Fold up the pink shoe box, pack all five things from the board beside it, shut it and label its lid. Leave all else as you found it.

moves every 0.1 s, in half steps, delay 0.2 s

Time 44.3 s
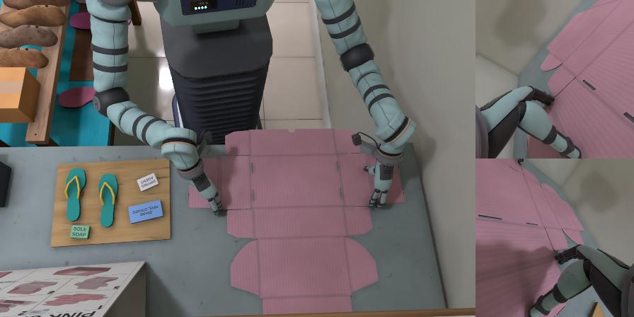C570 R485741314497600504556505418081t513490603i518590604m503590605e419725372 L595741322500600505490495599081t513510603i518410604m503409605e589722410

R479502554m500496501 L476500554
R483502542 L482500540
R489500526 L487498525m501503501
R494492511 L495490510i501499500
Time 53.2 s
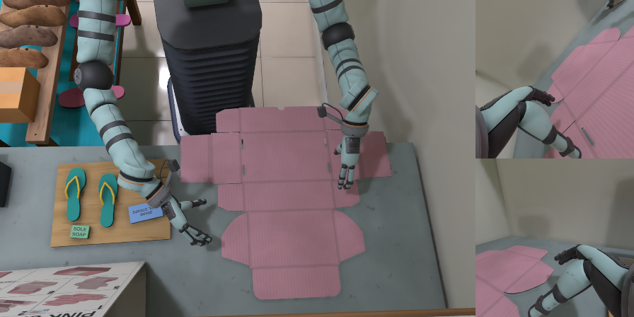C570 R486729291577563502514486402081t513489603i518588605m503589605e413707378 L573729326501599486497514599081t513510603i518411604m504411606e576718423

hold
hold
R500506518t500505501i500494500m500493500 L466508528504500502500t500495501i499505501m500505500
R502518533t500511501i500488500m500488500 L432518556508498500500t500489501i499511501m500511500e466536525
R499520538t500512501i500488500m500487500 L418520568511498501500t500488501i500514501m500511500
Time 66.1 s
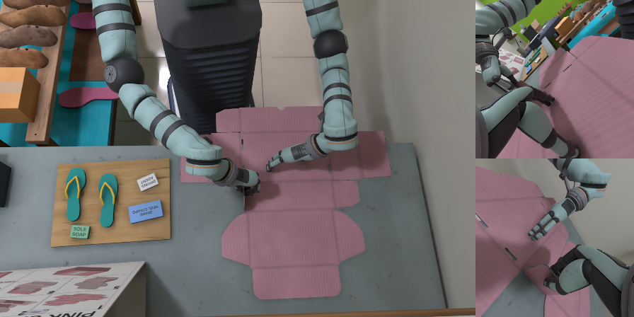C570 R510730311500598483600500501000t513532604i517542605m503543605e437690369 L540741334497600499597503525081t513508603i518411604m503410605e568710408

hold
Lt499498500
hold
R497496503494500500500
R498494513482500500500
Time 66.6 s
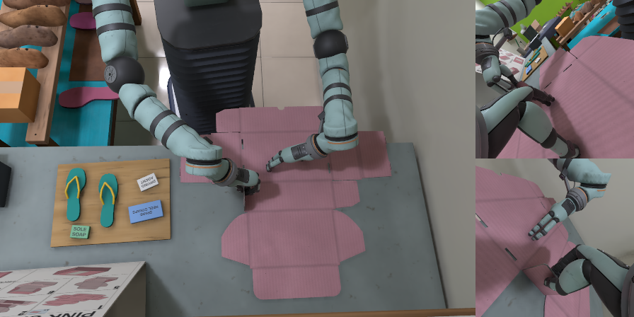C570 R510730311500598483600500501000t513532604i516542605m504543605e437690369 L540741334497600499597503525081t513507603i518411604m503410605e568710409

R497492521467500500500
R499494525463498498500 Lm499504501
R498496528465498499500
R500496530463500501500
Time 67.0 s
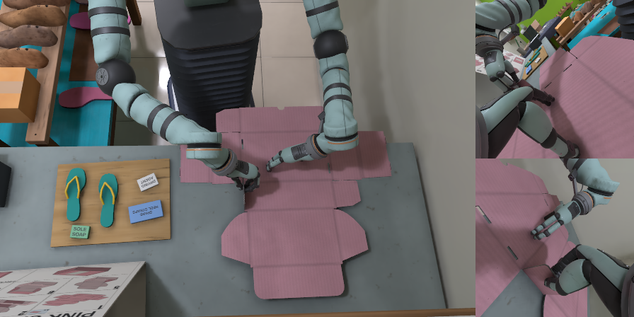C570 R510729314501593462600500502000t512532604i516542605m504543605e429696370 L540741334497600499597503525081t513507603i518411604m504410605e568710409

R500498530462500499500
R501500531462500499500 Lm498503502
R500504533465500499500
R498506534466500501500
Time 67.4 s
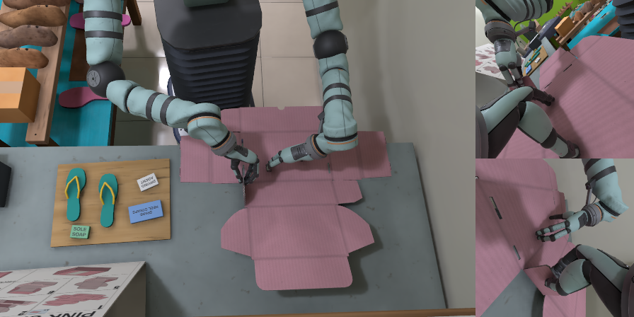C570 R510728319501578437600500502000t511532604i516542605m504543605e422704375 L540741334498600499597503525081t513507602i518411604m504410605e568710408

R498510537469500501500
R498514537480500499500
R498518537492500500500
R498526537
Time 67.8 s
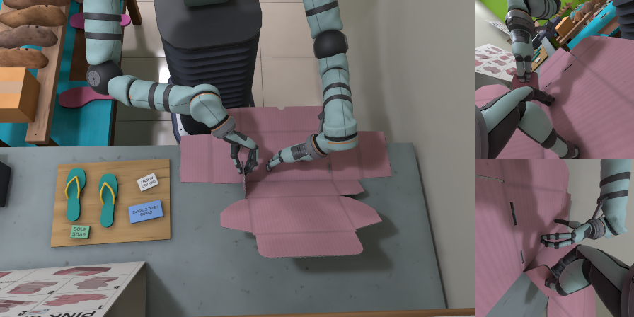C570 R510729326502562422600500502000t511532604i516542605m504543605e418713381 L540741334497600499597503525081t513507603i518411604m503410605e568710408

R499530535
R498532531
R497530521 Lt500499500
R497520511
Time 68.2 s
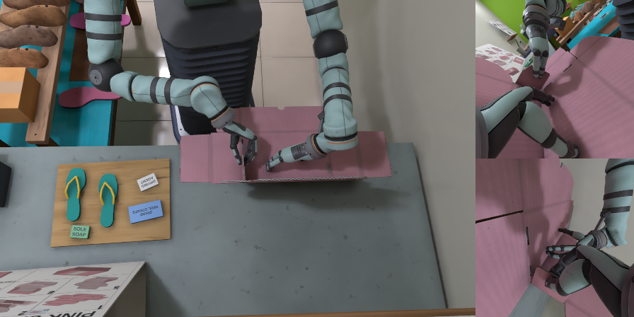C570 R509733332502561421600500502000t510532604i516542605m504543605e417717385 L540741334497600499597503525081t513507603i518411604m503410605e568710408

R497506500
R499490487t505515495
R498480477 Lt501499500
R499480472
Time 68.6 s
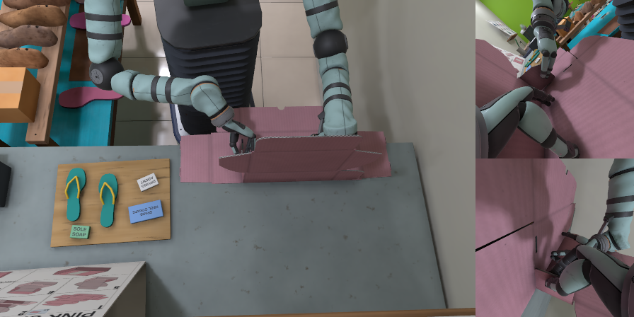C570 R509735334502561421600500502000t511531604i516542605m504543605e416719388 L540741334497600499597503525081t513507602i518411604m503410605e568710408

R500480470 Lt501499501
R500478467
R499480469
Lm499503501
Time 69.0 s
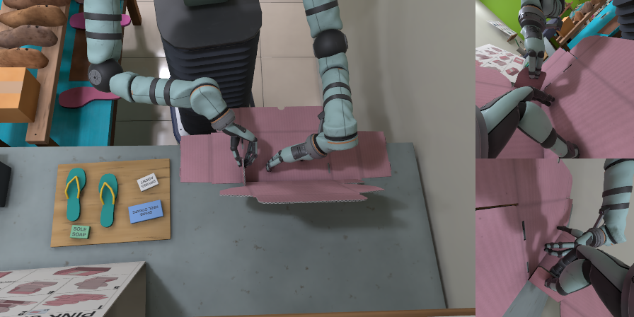C570 R510730329502562421600500502000t511531604i516542605m504543605e417715384 L540741334497600499597503525081t513507603i518411604m503410605e568710408

Lt501499500
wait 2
R500498500
hold
R501498499t505516494
Lm499502501
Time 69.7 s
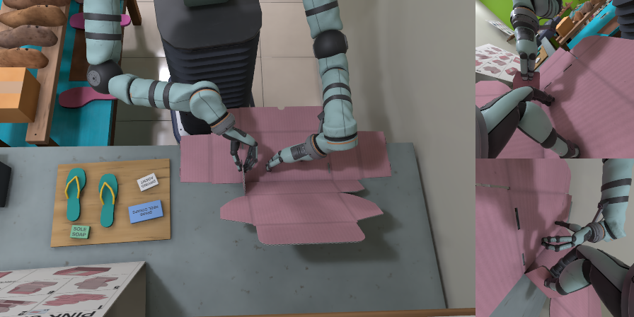C570 R510729326502562421600500502000t512531604i516542605m504543605e418713382 L540741334498600499597502525081t513507603i518411604m504411605e568710408

hold
hold
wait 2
Lm499502502
R499498499t502510497i501494498m500497499
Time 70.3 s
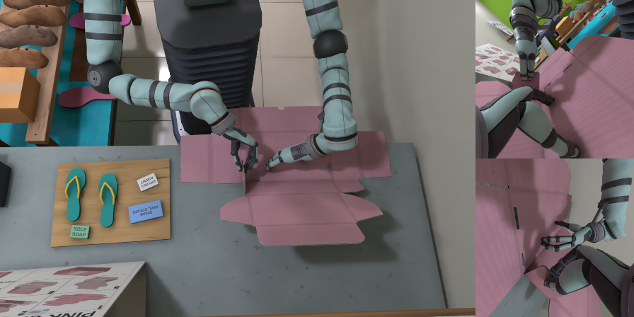C570 R510728326501562421600500502000t512531604i516542605m504543605e418713381 L540741334498600499597502525081t513507603i518411604m504410605e568710408

R499498493t500502500i500499500m500499500
R499496490t500499500i500501500m500501500
R499494490t500499500i500502500m500501500
R499486501503500500500t501498500i499503500m500502500
R497468524508500500500t501498500i499504500m500503500 Lm498502501
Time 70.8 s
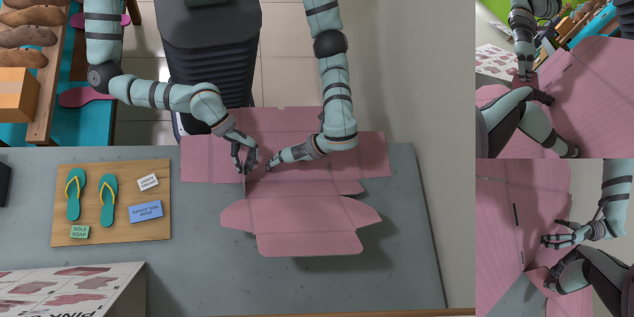C570 R510728324501562421600500502001t512529605i516542605m504543605e418712381 L540741334498600499597503525081t513507603i518411604m504410605e568710408

R496458549513500499500t501494499i499512500m500510500 Lt500499500
R497468569511502501500t501487499i500519499m500511499
R501486582t500484500i501520500m500513500
R503508591499502501500t500484500i502518500m500515500
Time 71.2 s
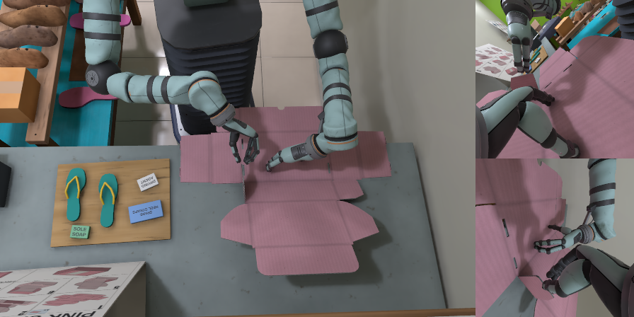C570 R509722332501567425600500502011t513525604i515547606m504550605e418711380 L540741334498600499597503525081t513507603i518411604m503410605e568710408

R503522594494504500500t500491500i501512500
R502524595492504500500t500496500i501507500m499510500
R505524592492502500500i501503500
R510528590490502501500
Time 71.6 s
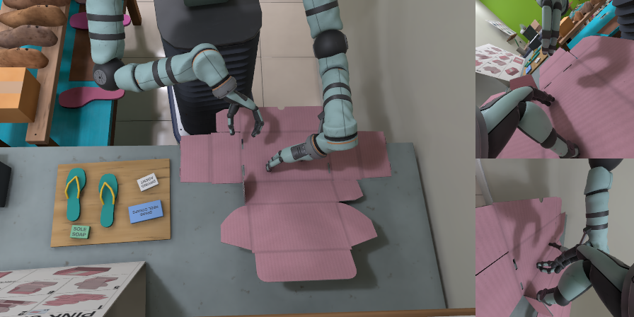C570 R509724352500565424600500500045t513509604i517568605m504566605e419719387 L540741334498600499597502525081t513507603i518411604m503410605e568710408

R518534589490502501500m500501500
R526540584487502501500
R532546578484500501500
R537546577484500501500e526520541
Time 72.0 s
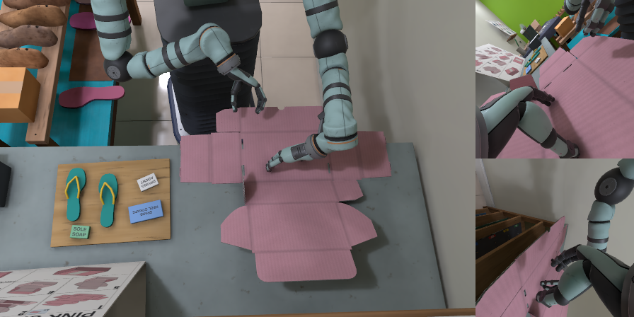C570 R513732374498558418600500498049t513508605i518570606m503570605e423730403 L540741334498600499597502525081t513507603i518411604m503410605e568710408

R532538566487500501500
R515520535
Lm499503501
R499498499
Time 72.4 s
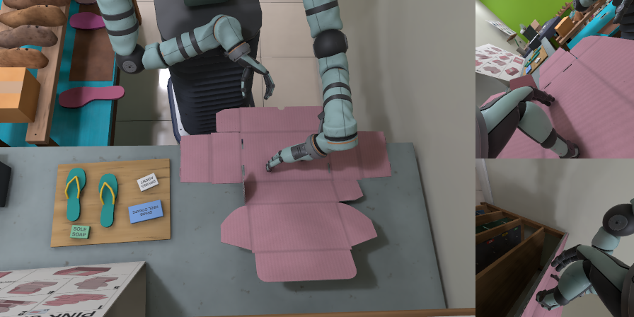C570 R519740387498550413600500498049t513508605i518570606m503570605e427734411 L540741334498600499597502525081t513507603i518411604m503410605e567710408

Lm499503502
Lt501499500m499503502
hold
hold
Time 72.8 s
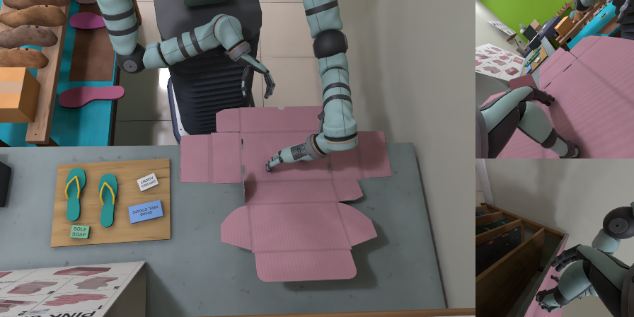C570 R519740387498550413600500498049t513508605i518570606m503570605e427734411 L540741334498600499597502525081t513507603i518411604m503410605e567710408

hold
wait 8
R497534494493500501500
R498562486487500501500
R499546472492500500500
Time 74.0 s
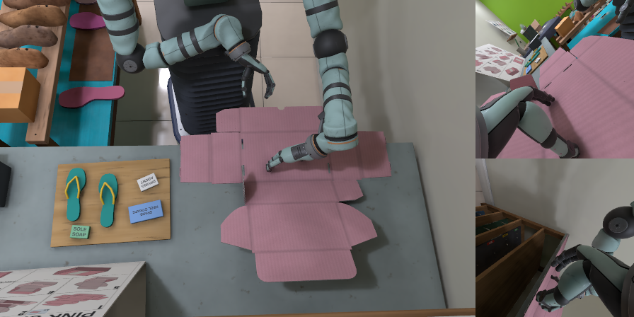C570 R519741386498549413600500498049t513508605i518570606m503570605e427734411 L540741334498600499597503525081t513507603i518411604m503410605e567710408

R498516459496500498500
R500492457e496484466
R499474463 Lm499504501
R499454474504498502500
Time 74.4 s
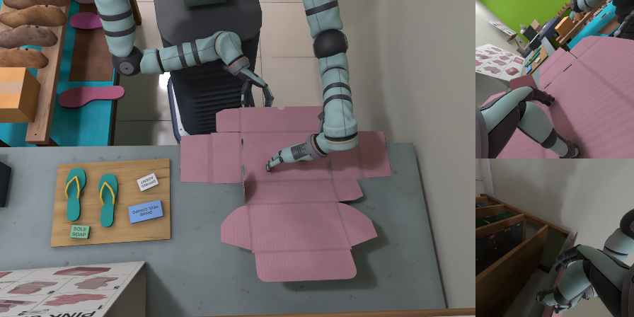C570 R519749378498544410600500497049t513508605i518570606m503570605e425731405 L540741334498600499597503525081t513507603i518411604m503410605e567710408

R501438483508500500500
R501434480511502498500
R500438473516502499500
R501444462521500500500m498500500e516484475
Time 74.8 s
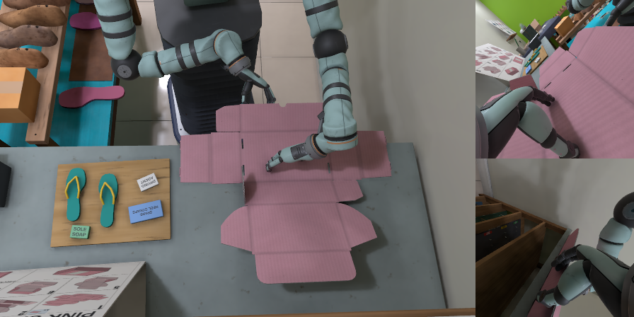C570 R519739374498548412600500498049t513508605i518570606m505570605e426730402 L539741334498600499597502525081t513507602i518411604m503411605e567710408

R503450452526500499500e517480468
R502462442527502497500e516478467
R502474436527502497500m497501500e507466454
R501486435527502497500e498454443 Lm500503502
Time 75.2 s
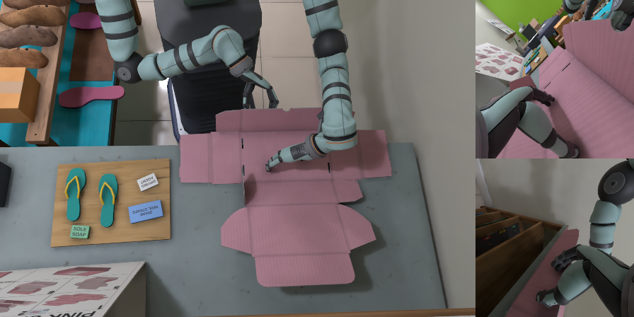C570 R520729366498562421600501499048t513508605i518570606m505569605e429727398 L539740334499600499597501525081t513507602i518411604m503411605e567709408

R501498438526502499500e496460453
R500508443523502498500m498502501
R500510449520500498500 Lm500504502
R499508469513500499500
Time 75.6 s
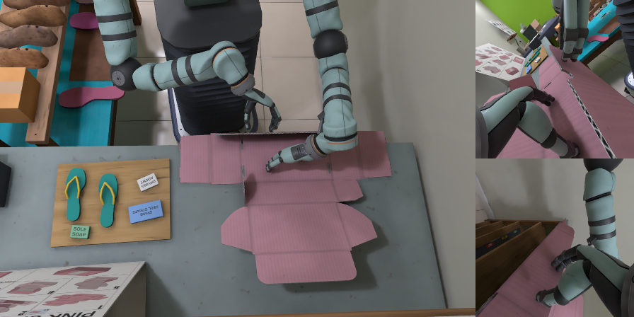C570 R521728352498577437600501498048t513508605i518570606m503569605e430717386 L540741334498600499597502525081t514506603i518411604m503410605e567710408

R499500493
R497490530494502500500m500502501 Lm501504501
R497484559489502499500
R496492571487500501500
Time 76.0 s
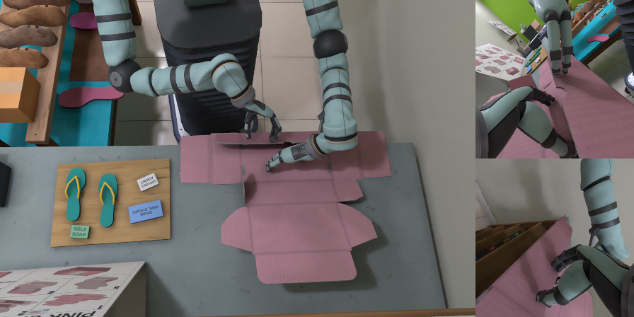C570 R521729350499580440600500498049t513508605i518570606m502570605e430716384 L540741334498600499597503525081t514506603i518411604m503410605e568710408

R495506569492502500500m501500500
R485512559499510493500 Lm501504502
R473512545505518485500m501500500
R461510532511528477500m501499500
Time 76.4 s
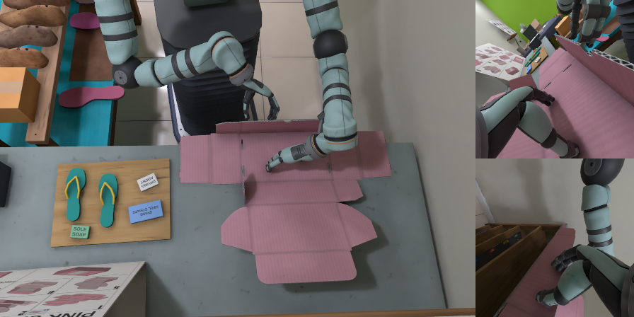C570 R519729366499576435600497495049t513508605i518570606m503571606e429724393 L540741334498600499597502526081t514506603i518411604m503410605e567710408

R452510521517534471500 Lt499500500
R448510517517536468500m500499499
R448512517519538467500 Lm501505502
R448512514519540467500
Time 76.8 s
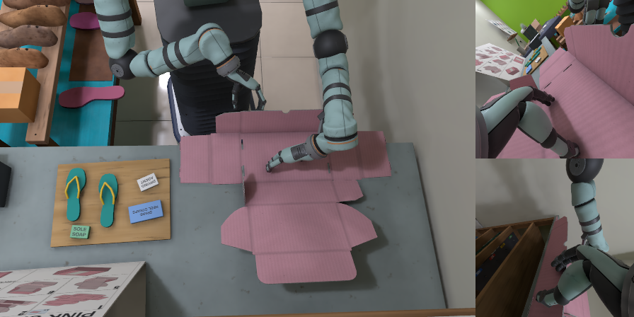C570 R510731371501582443595481474049t513508605i518570606m503570606e424731403 L540741334498600499597503526081t514506603i518411604m503410605e568710408

R450514510516538467500
R452518503515540468500
R452520497513540470500
R451524493510540469500
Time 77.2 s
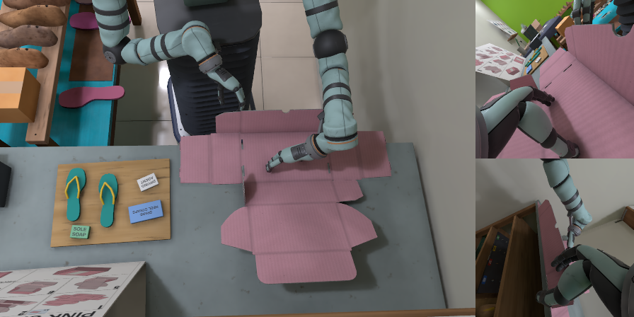C570 R498735374508589455572463441049t513508605i518570606m503570605e414738424 L540741334497600499597503526081t514507603i518411604m503410605e568710408

R454524493509538471500
R472516496505524482500
Lm501504501
hold
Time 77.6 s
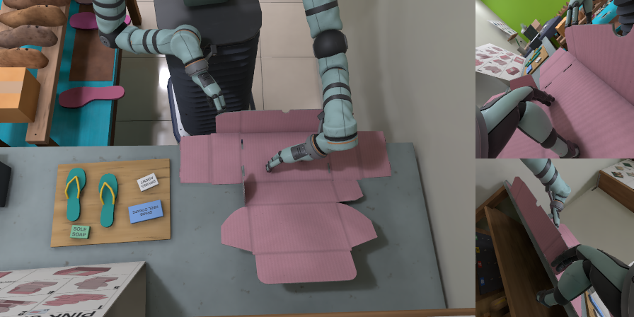C570 R489740373515590458547456423049t513508605i518570606m503570605e410739438 L539741334497600499597503526081t513507602i518411604m503410605e567710408

hold
hold
hold
hold
hold
Lt499499500
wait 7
R501490483500506497500
R502484463500508497500 Lm501504502
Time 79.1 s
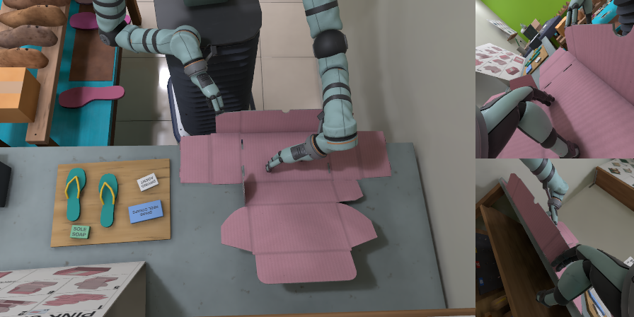C570 R489740373515590458547456423049t513508605i518570606m503570605e410739438 L539741334498600499597503526081t513507602i518411604m503410605e567710408

R498482456504492502500
R497482454511476506500
R497478454515468508500
R498478456515466508500
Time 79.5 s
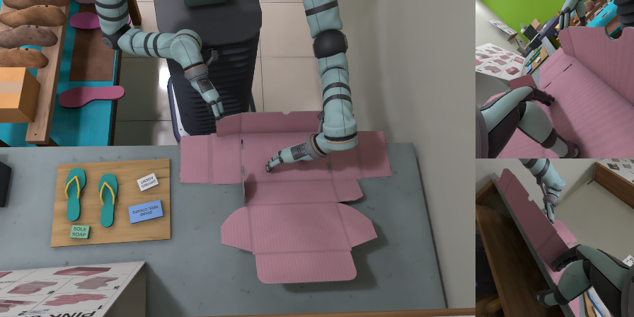C570 R490738365516591461549458423049t513508605i518570606m503569605e411738429 L540741334498600499597503526081t513507602i518411604m503410605e567710408

R504480462514464509500m500501501
R509482468514464509500
R512484471514466509500m501501501
R513486472514466509500m501501500
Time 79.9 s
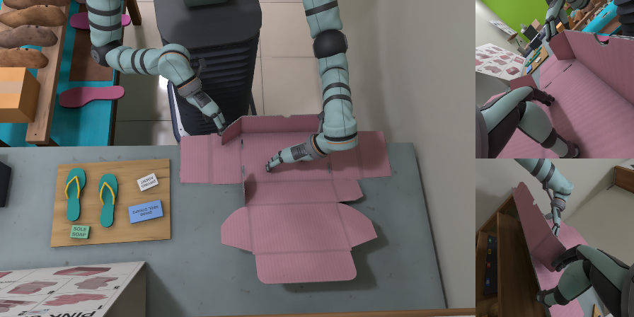C570 R490734357517595475570470435049t513508605i518570606m503569605e408732409 L540741334497600499597503526081t513507602i518411604m504410605e568710408

R516488475514466509500
R521488479515466508500
R524486482514466506500
R526488485514464506500
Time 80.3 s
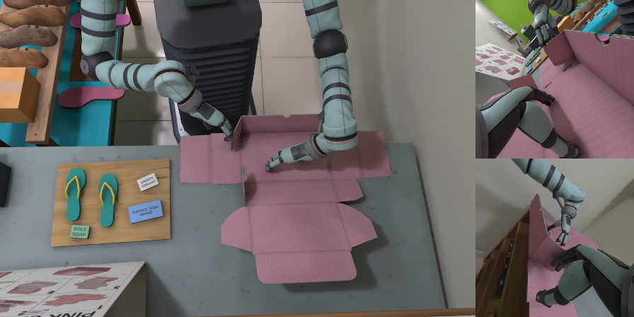C570 R493732352515598487585480451049t513508605i518570606m504569606e407725397 L539741334497600499597503526081t513507602i518411604m504410605e568710408

R536490489515466505500 Lt498499500
R544492495514470504500m499501499
R555498507511472506500
R561506520508474509500
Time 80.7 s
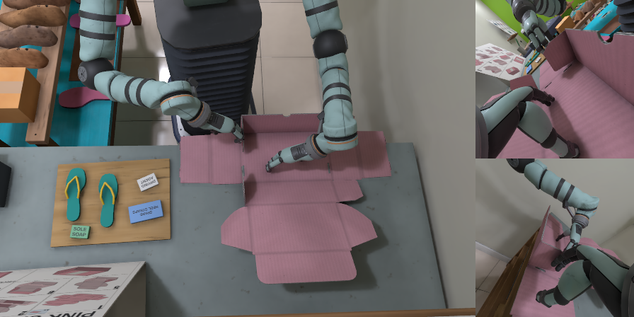C570 R499730349512599502596489474049t513508605i518570606m504570606e412715385 L539741334497600499597503526081t513507602i518411604m504410605e568710408

R555516531505480512500
R545520538502486511500i500502500m500499501
R524512527
R504500507499498501500 Lm500504501
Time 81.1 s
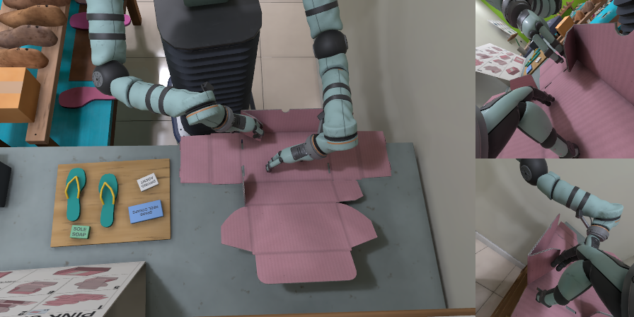C570 R512732354502599510600498493049t513508605i517569606m503571605e426710379 L540741334497600499597503526081t513507602i518411604m504410605e568710408

R481484485490500501500
R465470470482500500500
R459470472476498500500i501500499e470496497
R460478482473496503500 Lt499499500
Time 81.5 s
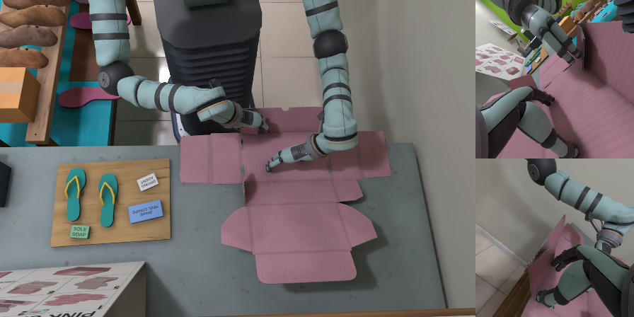C570 R512732355500600507600500495049t513508605i517570606m503570606e425709379 L540741334498600499597503526081t513507602i518411604m503410605e568710408

R460486488470496503500
R462488491472496501500 Lm501504502
R476492494484496501500i500500501
R493496498496498501500
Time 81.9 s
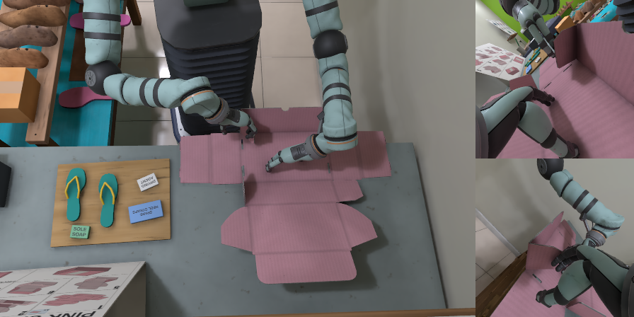C570 R502727349500599484600500498049t513508605i518570605m503569606e415710379 L539741334498600499597502526081t513507602i518411604m503410605e568710408

hold
hold
hold
Lt500499500
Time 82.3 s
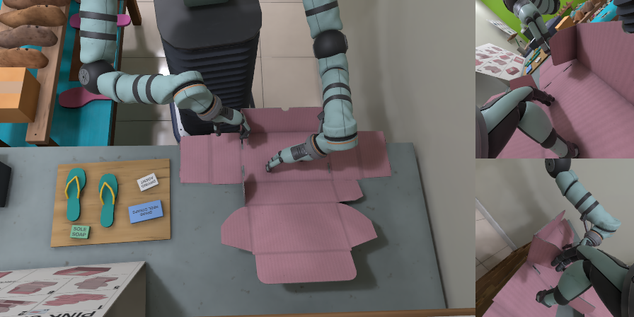C570 R501726349500598479600500499049t513508605i518570606m503569606e415710379 L540741334498600499597503526081t513507602i518411604m503410605e568710408

Lm501505502
R487504509487506498500t500505500i500496500m500496500
R462516526468516494500 Lt500499501
R447524537457522488500t500502500i500499500m500499500 Lm500505502
R450526537451524482500t500507499i499496499m500497499e443578613
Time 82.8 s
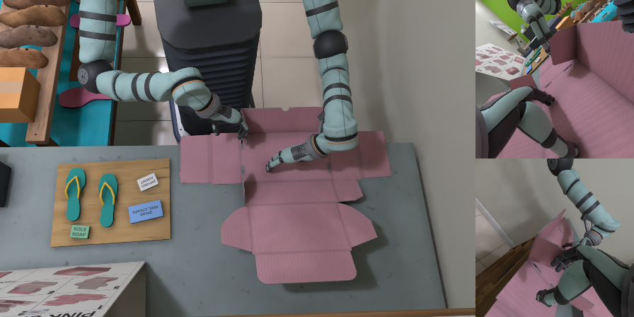C570 R497728351500595468600498493043t513511605i518567606m503567606e410714384 L540741334497600499597503526081t514507602i518411604m504410605e568710408

R457530533449524476500t501512499i499492499m500495499e448576634
R461534532446524473500t500501500i500499500m500499500e450564649 Lt500499500
R463536530446524470500t500496500e461550664
R464538529445524469500e486540679
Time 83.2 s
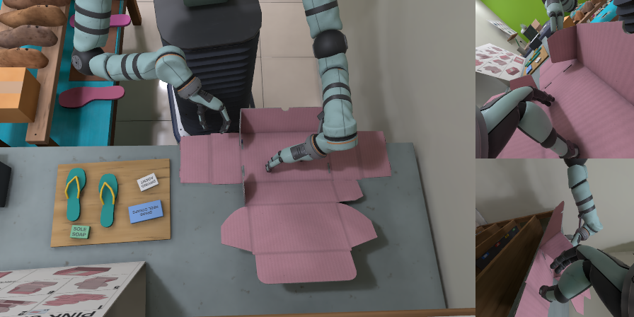C570 R487734357507576435595475480031t513519604i517562605m503563605e397730412 L539741334497600499597503526081t513507603i518411604m503411605e568710408

R467536526448522472500e520530688
R474532525455518476500e578522696
R479528521460516479500e655504707
R485526516472512487500e657486655
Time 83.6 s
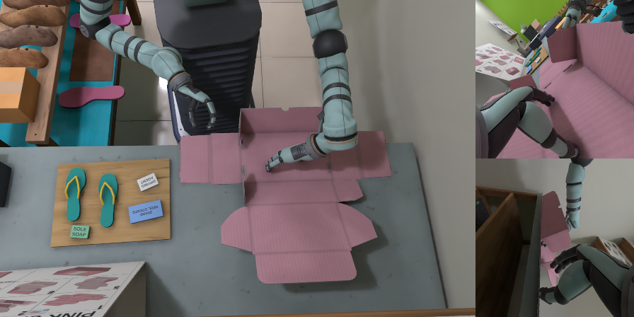C570 R480739361508549413584449479040t513513604i518566605m503565606e396735441 L539741334497600499597503526081t513507603i518411604m503411605e568710408

R491514508e588484569
R499506501497502500500e529494517 Lt501500500m501504501
Re507498505
hold
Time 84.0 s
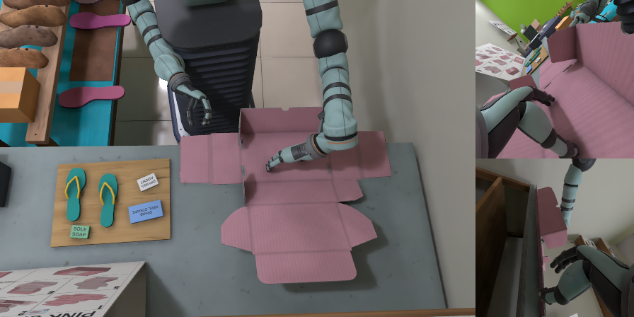C570 R478743364506534406578440483040t513513604i518566605m503565606e421734472 L540741334498600499597503526081t513506603i518411604m503410605e567710408

Lm501504501
hold
hold
Lm501504502
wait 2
